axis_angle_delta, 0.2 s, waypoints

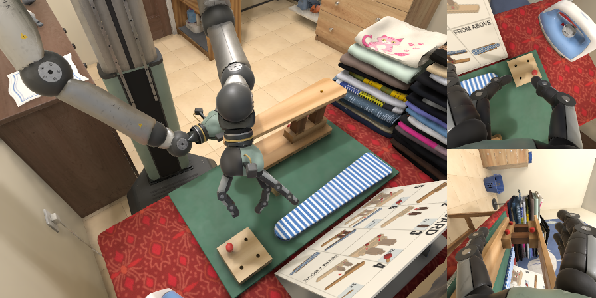R 275 270 121, -18 98 -5, -1 5 100, 119, tips 0 -69 145, 23 67 147, 0 67 147, -23 67 147. L 608 113 177, 55 -17 -82, -27 -96 2, 33, tips 0 26 146, 23 -103 129, 0 -25 147, -23 -101 130. Camera 868 -22 730, -61 22 -76, 41 91 -6

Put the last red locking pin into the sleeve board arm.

right position: 0.0 0.0 0.0; rotation: -0.99 -0.14 0.03 0.5; gripper: 11.9; thumb: 0.0 0.0 -0.1; index: 0.0 0.0 0.0; middle: 0.0 0.0 0.0; ring: 0.0 0.0 0.0
left position: 1.2 -3.1 -2.1; rotation: 0.26 0.92 -0.29 7.7; gripper: 3.3; thumb: 0.0 0.0 0.0; index: 0.0 0.0 0.0; middle: 0.0 0.1 -0.1; ring: 0.0 -0.2 -0.2
